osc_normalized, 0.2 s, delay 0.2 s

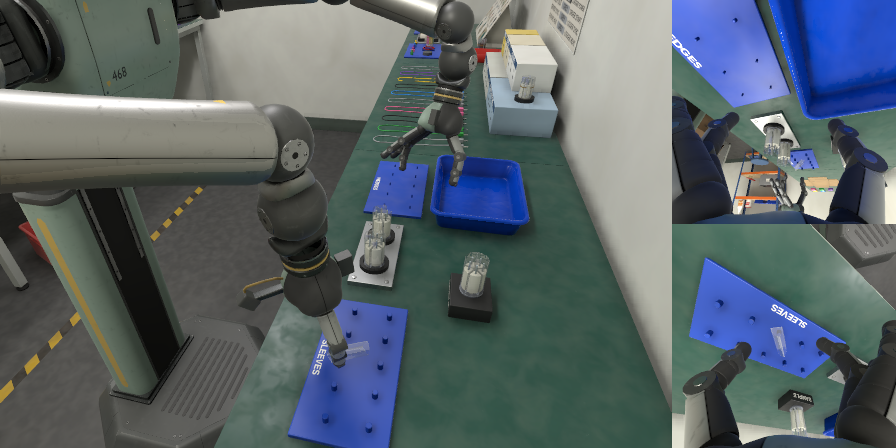R 533 -267 81, 8 11 -99, -61 79 4, 76, tips 0 -48 145, 23 102 129, 0 46 146, -23 102 129. L 643 201 106, -15 -34 -93, 92 -39 0, 105, tips 0 62 145, 23 -102 129, 0 -61 147, -23 -102 129. Base. Camera 664 -664 568, -21 79 -58, 97 24 -3

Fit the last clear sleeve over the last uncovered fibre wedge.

[-0.011, -0.012, 0.003, 0.056, -0.034, -0.221, -0.21, 0.000, 0.000, 0.000, 0.000, 0.000, 0.000, 0.000, 0.000, 0.000, 0.000, 0.000, 0.000, 0.000, 0.000, 0.000, 0.000, 0.000, 0.000, -0.68, 0.000, 0.000, 0.000, 0.000, 0.000, 0.000, 0.000, 0.000, 0.000, 0.000, 0.000, 0.000, 0.000, 0.000, 0.000]
